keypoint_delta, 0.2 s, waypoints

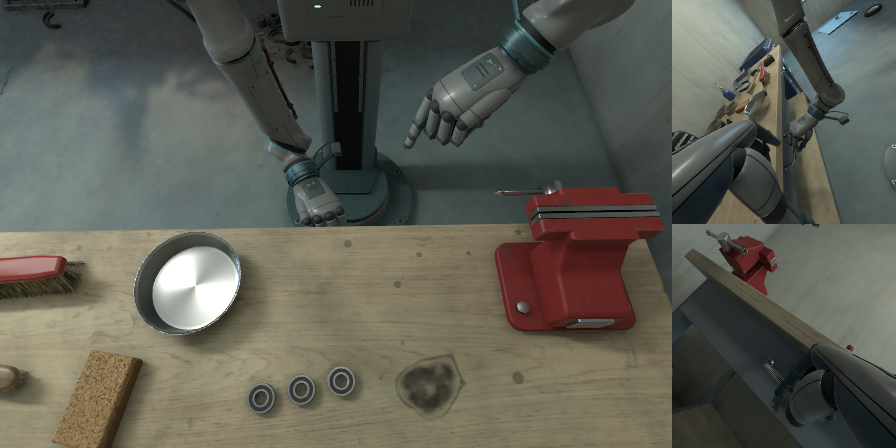R -12 651 273, 28 75 -60, 32 -66 -67, 0, tips 15 40 123, 19 50 118, 6 34 79, -8 30 71, -17 31 63. L 142 437 358, 0 100 0, 94 0 35, 65, tips 15 10 122, 16 -103 119, 6 -36 87, -9 -31 79, -18 -32 70. Camera 1438, -3 90 43, 100 4 0

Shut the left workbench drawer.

R500500494499503503502497497t500506498i500501500m501499499r500500500l501500500 L500500499496500500504500503t500500499i500501500m500500500r500500499l500500500
